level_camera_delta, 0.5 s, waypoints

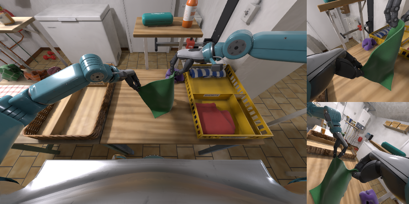R 95 314 355, -34 94 -1, -73 -26 63, 0, tips 16 41 123, 21 54 125, 4 55 125. L -79 398 339, 42 89 -16, -18 -9 -98, 0, tips 16 -38 126, 24 -53 126, 5 -52 126. Base. Head 0 57. Camera 582, 0 84 54, 100 0 0

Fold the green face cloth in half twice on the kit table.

R495506513487534503500t501514494i499491496m500496498 L483477518505493512500t501476490i496516493m500508496 B500500500
